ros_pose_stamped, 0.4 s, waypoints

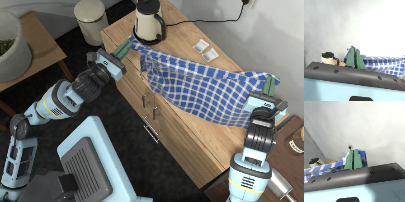R 569 -630 988, 97 -24 -10, -24 -97 1, 2. L 659 -156 985, 84 -53 6, -53 -85 0, 4. Camera 121 -319 1767, 39 7 -92, 12 -99 -2
right_pose: {position: {x: 0.5688, y: -0.6305, z: 0.9884}, orientation: {x: 0.737, y: -0.085, z: 0.666, w: 0.085}}
right_gripper: {position: 0.0021}
left_pose: {position: {x: 0.6594, y: -0.1560, z: 0.9851}, orientation: {x: 0.657, y: -0.189, z: 0.701, w: 0.202}}
left_gripper: {position: 0.0043}

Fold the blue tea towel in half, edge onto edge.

right_pose: {position: {x: 0.5691, y: -0.6305, z: 0.9882}, orientation: {x: 0.737, y: -0.085, z: 0.666, w: 0.085}}
right_gripper: {position: 0.0000}
left_pose: {position: {x: 0.6596, y: -0.1555, z: 0.9848}, orientation: {x: 0.658, y: -0.189, z: 0.701, w: 0.202}}
left_gripper: {position: 0.0000}
